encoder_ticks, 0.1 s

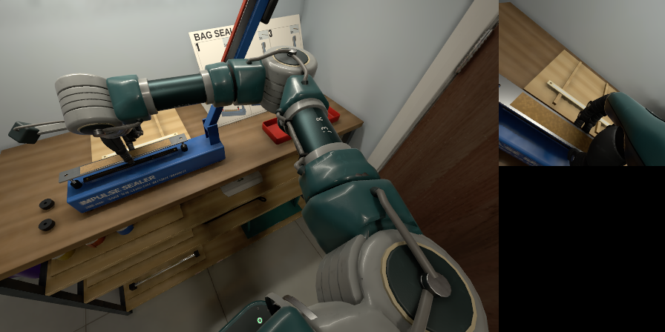R joints 96 32 -89 106 -122 88 -96, 575 -28 109, 1 0 -100, 99 -16 1, 28, tips 15 25 124, 24 68 125, 7 68 125, -10 42 57, -22 41 51. Torso joints 518. Base. Camera 114 -50 476, 51 -40 -77, -62 -79 0
3138,2410,1032,3254,661,3046,956,28,15,25,124,24,68,125,7,68,125,-10,42,57,-22,41,51,518,0,0,2048

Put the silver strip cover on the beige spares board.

3138,2409,1032,3256,661,3048,957,13,16,35,121,23,63,124,6,62,123,-11,42,57,-21,42,51,519,0,0,2048
